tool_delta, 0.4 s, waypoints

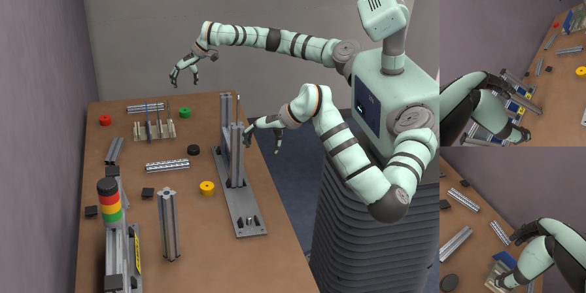R -121 839 1564, 0 100 0, -99 0 -14, 58, tips 6 5 104, 18 75 106, 3 76 106. L 111 750 1057, -13 99 3, 95 13 -28, 59, tips 6 -4 104, 18 -75 105, 3 -76 105. Base. Camera 1142, 0 58 81, 100 0 0

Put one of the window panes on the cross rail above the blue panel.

R435549492500499499501t500500500i501501500m499500500 L500500500500500500501i500499500m500500500 B500500500
